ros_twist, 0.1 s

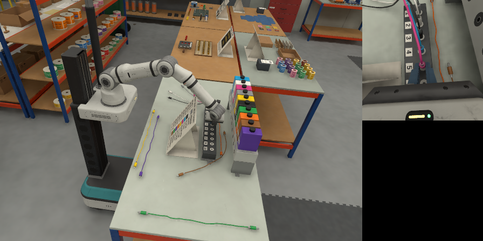R 722 -13 86, -1 57 -82, 100 1 0, 13. Base. Camera 599 -1275 1066, -5 78 -62, 99 12 7

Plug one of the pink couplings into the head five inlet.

twist: {linear: {x: 0.009, y: 0.003, z: -0.016}, angular: {x: 0.00, y: 0.00, z: 0.00}}
gripper: {position: 0.000}
cmd_vel: {linear: {x: 0.000, y: 0.000}, angular: {z: 0.00}}
